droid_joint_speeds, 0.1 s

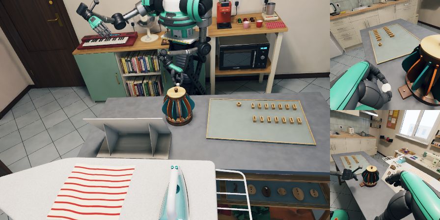R joints 60 40 -23 78 106 -103 -22, 468 -216 1265, -34 35 -87, 42 89 19, 96, tips 15 -12 123, 21 106 124, 4 106 125, -13 107 122, -28 104 102. L joints -8 -2 -24 112 -51 -116 135, 327 205 926, 38 22 -90, 50 -87 1, 7, tips 15 -32 124, 15 -64 125, 7 -45 63, -10 -43 56, -22 -41 51. Torso joints 405. Base. Camera 1291 1047 1764, -53 -56 -63, -64 76 -13

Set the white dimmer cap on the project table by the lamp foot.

[-0.05, 0.08, 0.07, -0.06, 0.06, -0.05, -0.11, 0.00, 0.000, 0.000, 0.000, 0.000, 0.000, 0.000, 0.000, 0.000, 0.000, 0.000, 0.000, 0.000, 0.000, 0.000, 0.000, 0.03, -0.05, -0.11, -0.05, -0.10, -0.07, 0.04, 1.00, 0.000, 0.000, 0.000, 0.000, 0.000, 0.000, 0.000, 0.000, 0.000, 0.000, 0.000, 0.000, 0.000, 0.000, 0.000, 0.000, 0.000, 0.000, 0.00]
